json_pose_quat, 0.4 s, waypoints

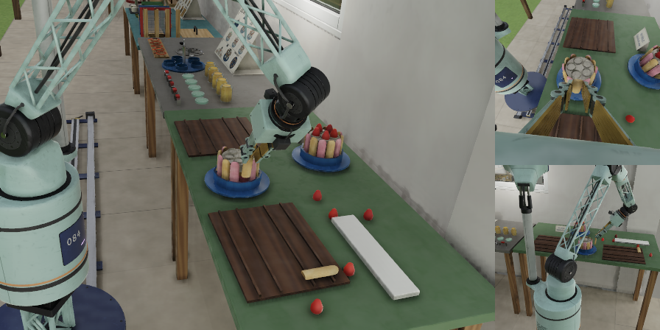R 618 151 148, -39 51 -76, 84 54 -7, 25. Base. Camera 837 -995 743, -17 86 -47, 97 23 7
{"arm": {"position": [0.618, 0.151, 0.148], "rotation": [0.317, -0.462, -0.817, -0.135], "gripper": 0.025}, "base": [0.000, 0.000, 0.000]}

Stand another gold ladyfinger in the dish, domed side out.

{"arm": {"position": [0.611, 0.160, 0.136], "rotation": [0.308, -0.445, -0.825, -0.163], "gripper": 0.021}}
